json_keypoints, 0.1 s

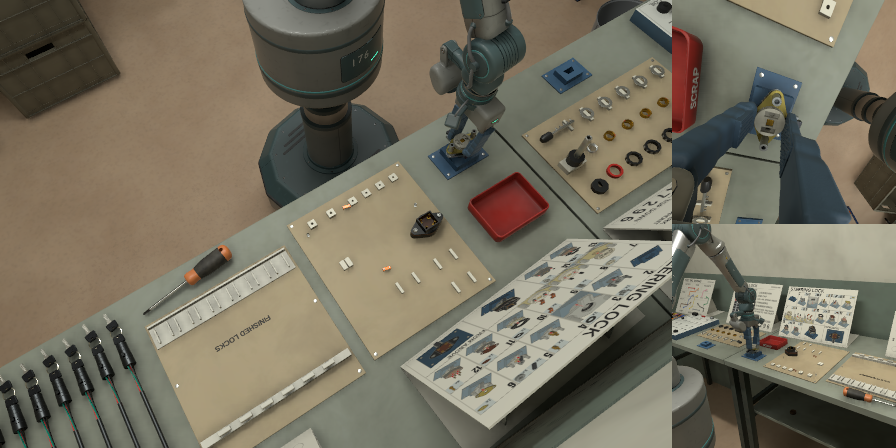R 503 -83 57, -10 -1 -100, -97 21 9, 35. Camera 792 -682 964, -33 28 -90, 72 69 -5
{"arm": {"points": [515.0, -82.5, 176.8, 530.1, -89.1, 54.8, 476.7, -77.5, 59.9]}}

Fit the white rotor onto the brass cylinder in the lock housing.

{"arm": {"points": [514.6, -83.1, 176.6, 537.0, -91.2, 53.9, 468.9, -76.5, 60.4]}}
